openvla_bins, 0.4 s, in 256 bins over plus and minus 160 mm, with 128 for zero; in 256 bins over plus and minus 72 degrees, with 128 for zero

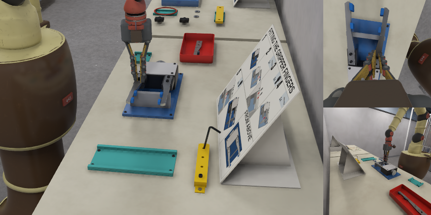R -73 -105 1378, 2 86 50, -100 4 -2, 8. Base. Camera 691, -1 -86 -50

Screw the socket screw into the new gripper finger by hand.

125 127 128 128 177 156 14 128 128 128
